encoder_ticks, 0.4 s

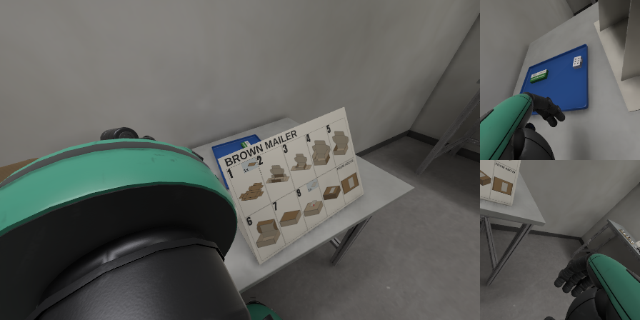R joints 12 37 14 132 62 -87 -9, 442 -240 953, 14 10 -98, 81 56 17, 42, tips 15 18 124, 21 75 125, 4 75 125, -12 76 122, -28 78 109. L joints -32 8 91 142 76 -98 -19, 144 495 938, -1 0 -100, -96 -27 1, 62, tips 15 -8 125, 24 -85 126, 7 -85 125, -10 -41 66, -22 -39 59. Torso joints 224. Base. Head 57 34. Camera 115 75 1286, 36 69 -63, 83 -54 -13
2188,2473,2202,3554,2750,1057,1943,42,15,18,124,21,75,125,4,75,125,-12,76,122,-28,78,109,1682,2144,3089,3662,2918,933,1827,62,15,-8,125,24,-85,126,7,-85,125,-10,-41,66,-22,-39,59,224,0,0,2048,2699,2440

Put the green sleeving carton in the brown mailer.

2186,2473,2205,3558,2750,1056,1944,42,15,18,124,21,76,125,4,75,126,-12,76,122,-27,78,109,1683,2141,3092,3662,2920,934,1823,62,15,-8,125,24,-86,126,7,-85,125,-10,-41,66,-21,-39,59,224,16,3,2021,2699,2440
